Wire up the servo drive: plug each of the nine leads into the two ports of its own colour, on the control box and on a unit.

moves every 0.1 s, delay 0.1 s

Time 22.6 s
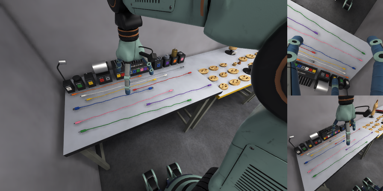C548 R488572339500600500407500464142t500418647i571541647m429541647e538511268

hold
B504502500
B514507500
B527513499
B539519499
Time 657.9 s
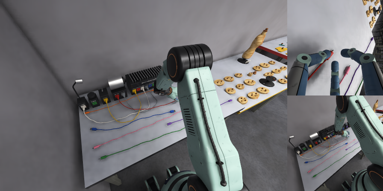C549 R569657390569565531565462434025t500481647i520511647m483509647e533545322

R501511499500499500500
R501509500
R501506501
R502504501
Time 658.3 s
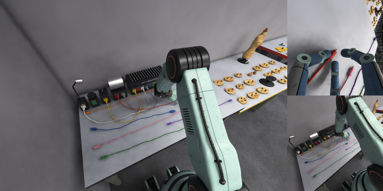C549 R569662389569565531565462435025t500481647i520511647m483509647e533547324

R502502501
R501501501
hold
hold
hold
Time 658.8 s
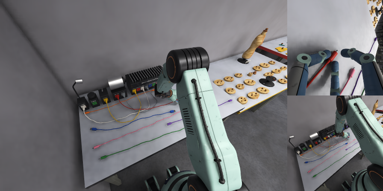C549 R570663390569565531566462435025t500481647i520511647m483509647e533548325

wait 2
R501500500
R502500500
R503501500
hold
R501501500
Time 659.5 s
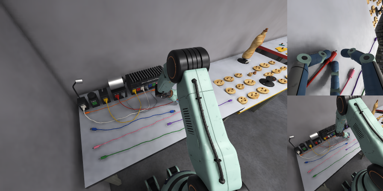C549 R571663390569565531565462435025t500481647i520511647m483509647e534548325

hold
R500500500499500501500
hold
R500500500500500500500
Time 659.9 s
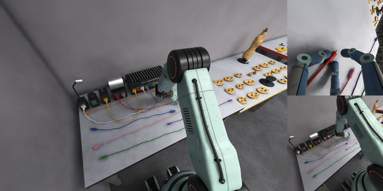C549 R571663390568566531566462435025t500481647i520511647m483509647e534548325

hold
hold
Rt500504500m505498499
hold
Rm504498500
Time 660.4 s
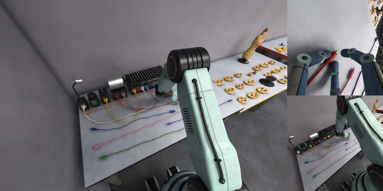C549 R571663390569566531566462435024t500482647i520511647m484509647e534548325

hold
hold
hold
hold
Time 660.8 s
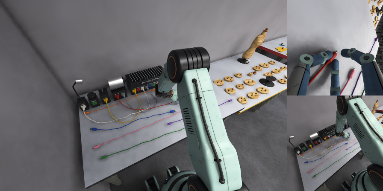C549 R571663390569566531566462435019t500485647i520511647m488507647e534548325

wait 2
R500501500
R500502500
R500503500
hold
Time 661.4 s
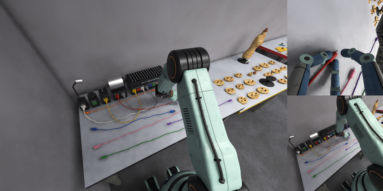C549 R571664390569566531566462435019t500485647i520511647m488507647e534548325

R500502500m500499499
Rm500498499
R500501499t500499501m500497499
Rt500498501
Rm500496500
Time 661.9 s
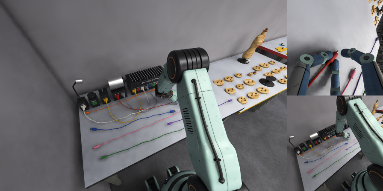C549 R571664390569566531566462435019t500485646i520511647m488507646e534549325

R500499500t500498501
R500497500t500498501
R500494500500499500500
R500492499500498500500t500501500m502499499
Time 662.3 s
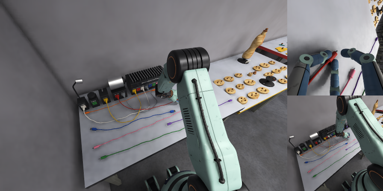C549 R571663390569566531566462435020t500483648i520511647m488505647e534548325

R501492495500495500500t500503498m503502499
R502493490500492500500t500505497m503504499
R502494486500492500500t500507497m503504499
R503496486500492500500t500506497m501502499
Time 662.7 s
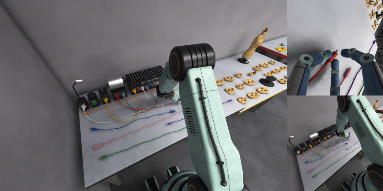C549 R571660388566566536571462440019t500484646i520511647m489507646e535543322

R503498486500491500500
R504498487500490500500
R504499488500490500500
R503499488500490500500
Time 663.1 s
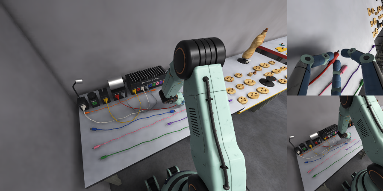C549 R572659382560566545578462450017t500489644i520511647m489511646e537538318

R503499488500489500500
R503499488500489500500
R503500488500490500500
R503500488500490500500
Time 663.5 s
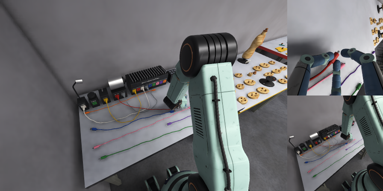C549 R573658377552566554585462464017t500489644i520511647m489511646e540535315

R503500488500489500500
R502500488500489500500
R503501488500490500500t500495503m499496501
R503502487500489500500
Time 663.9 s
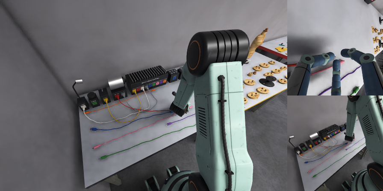C549 R574658372543566562590462478016t500490644i520511647m490510646e544532314

R503503487500489500500
R504504489500490500500
R503505493500492500500
R501506496500494500500
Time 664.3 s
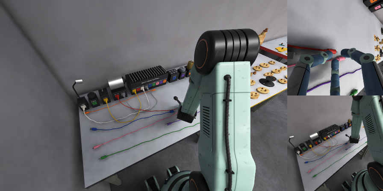C549 R575659367533565568592462492019t500485647i520511647m488507647e549532314

R500505498
R500504499
hold
hold
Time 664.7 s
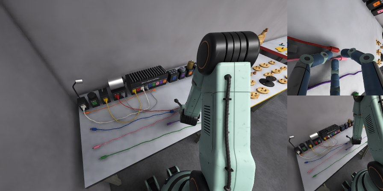C549 R575661365529566570592462497019t500485647i520511647m488507647e551534316

hold
Rt500496500m495503500
hold
hold
hold
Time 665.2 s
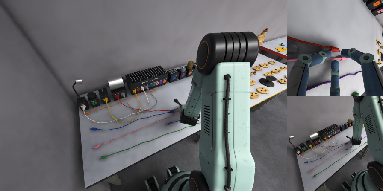C549 R575662365529565570592462497024t500481647i520511647m485509647e551534316

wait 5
R499499501500501501500
R499498501500503501500
R499497502500506500500
R499496503500510500500
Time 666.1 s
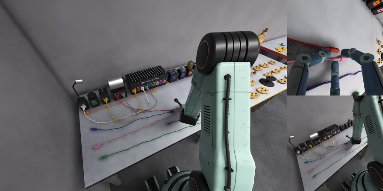C549 R575661366530566569593463495025t500481647i520511647m483509647e550534315

R499495503500513500500
R498495504500514500500
R498495505500515499500
R498497504499516500500
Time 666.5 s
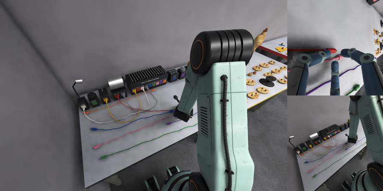C549 R575659367542566563590463479025t500481647i520511647m483509647e545532314

R499499504500515500500
R499500505500515500500
R499500505500516500500
R499500505500516500500
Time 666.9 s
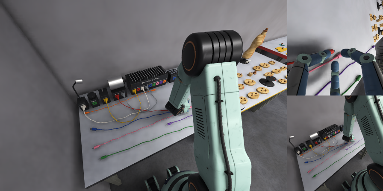C549 R575658369555566551583463459025t500481647i520511647m483509647e540533314

R499501504500515500500
R499501504500515500500
R499502505500515500500
R499502505499515500500
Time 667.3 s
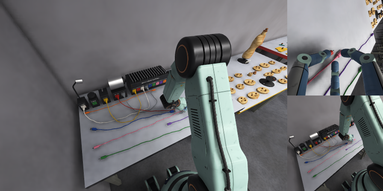C549 R575658370565566537571463440025t500481647i520511647m483509647e536536316

R499501504500512500500
R499502502500509500500
R500501501500507500500
R500501502500504500500
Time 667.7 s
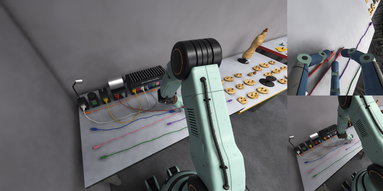C549 R574659371571566524559463428025t500481647i520511647m483509647e535540319

hold
R500500500
hold
hold
